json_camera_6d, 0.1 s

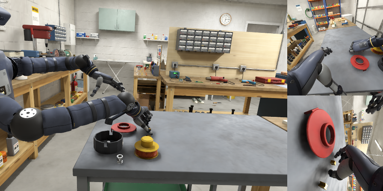R 23 152 880, 60 75 28, -13 -25 96, 29, tips 15 16 124, 15 77 126, 6 44 74, -10 40 66, -21 39 59. L -177 -4 982, 18 96 -22, -95 12 -28, 96, tips 15 31 112, 21 -124 112, 4 -125 113, -13 -124 109, -29 -120 89. Camera 371, 6 -97 -24
{"right": {"position": [0.023, 0.152, 0.880], "rotation": [-0.789, 0.612, 0.050, -0.131, -0.248, 0.960], "gripper": 0.029, "thumb": [0.015, 0.016, 0.124], "index": [0.015, 0.077, 0.126], "middle": [0.006, 0.044, 0.074], "ring": [-0.010, 0.040, 0.066], "little": [-0.021, 0.039, 0.059]}, "left": {"position": [-0.177, -0.004, 0.982], "rotation": [0.242, -0.261, -0.935, -0.953, 0.118, -0.280], "gripper": 0.096, "thumb": [0.015, 0.031, 0.112], "index": [0.021, -0.124, 0.112], "middle": [0.004, -0.125, 0.113], "ring": [-0.013, -0.124, 0.109], "little": [-0.029, -0.120, 0.089]}}

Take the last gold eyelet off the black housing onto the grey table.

{"right": {"position": [0.023, 0.141, 0.878], "rotation": [-0.789, 0.612, 0.050, -0.131, -0.248, 0.960], "gripper": 0.029, "thumb": [0.015, 0.016, 0.124], "index": [0.015, 0.077, 0.126], "middle": [0.006, 0.044, 0.074], "ring": [-0.010, 0.040, 0.066], "little": [-0.021, 0.039, 0.060]}, "left": {"position": [-0.177, -0.004, 0.982], "rotation": [0.242, -0.261, -0.935, -0.953, 0.118, -0.280], "gripper": 0.096, "thumb": [0.015, 0.031, 0.112], "index": [0.021, -0.124, 0.112], "middle": [0.004, -0.124, 0.114], "ring": [-0.012, -0.124, 0.110], "little": [-0.029, -0.121, 0.089]}}
